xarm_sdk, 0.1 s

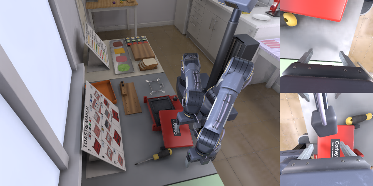R 321 357 920, 0 0 -100, 100 0 0, 90. L 319 518 852, 0 0 -100, -100 0 0, 90. Base. Camera 662 840 1691, -14 -71 -69, -98 20 -1
right.set_servo_cartesian([321.0, 357.2, 919.6, 179.9, -0.1, 90.3])
right.set_gripper_position(698)
left.set_servo_cartesian([318.5, 517.6, 852.0, -180.0, 0.1, -90.1])
left.set_gripper_position(695)
base.move(0.0, 0.0, 0.0)

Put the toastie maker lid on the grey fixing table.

right.set_servo_cartesian([320.8, 356.1, 925.4, 179.9, -0.1, 90.3])
left.set_servo_cartesian([318.8, 517.7, 852.1, -180.0, 0.1, -90.1])
base.move(-0.1, -0.1, 0.0)
